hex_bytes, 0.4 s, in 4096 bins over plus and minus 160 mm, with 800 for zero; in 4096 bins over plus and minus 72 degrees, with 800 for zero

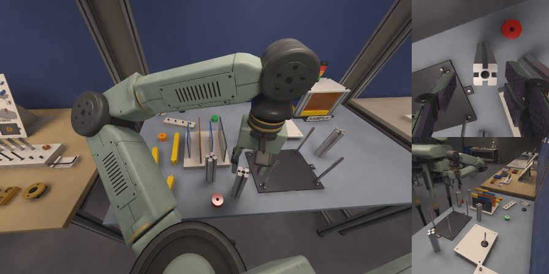R 114 316 207, 1 100 0, -96 1 28, 54. Base. Camera 501, 0 70 71, 100 0 0

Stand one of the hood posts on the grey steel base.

80781E80E7FF7FE80B8C8800800800
